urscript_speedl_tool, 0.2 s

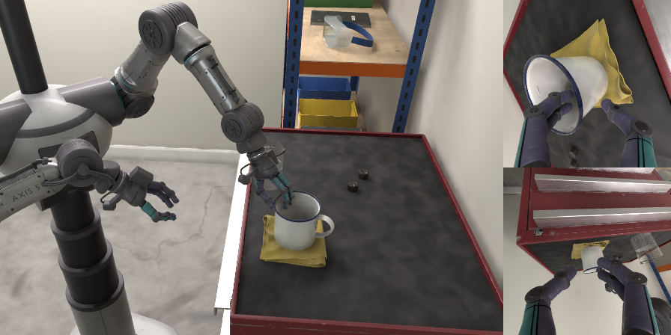R -135 493 579, 70 69 19, -13 -14 98, 21, tips 0 -16 96, 8 16 97, -8 15 97. L 57 544 658, 41 86 -32, -67 52 53, 28, tips 0 20 96, 8 -19 97, -8 -20 97. Camera 1573, 0 57 82, 100 -1 0

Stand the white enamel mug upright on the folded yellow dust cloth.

speedl(in_tool([0.000, 0.000, 0.000, 0.00, 0.00, 0.00]), a=5) # right
rq_move(192) # right
set_thumb([0.000, 0.000, 0.000]) # right
set_index([0.000, 0.000, 0.000]) # right
set_middle([0.000, 0.000, 0.000]) # right
speedl(in_tool([-0.001, -0.047, -0.101, 0.00, 0.00, 0.00]), a=5) # left
rq_move(169) # left
set_thumb([0.000, 0.000, 0.000]) # left
set_index([0.000, 0.000, 0.000]) # left
set_middle([0.000, 0.000, 0.000]) # left
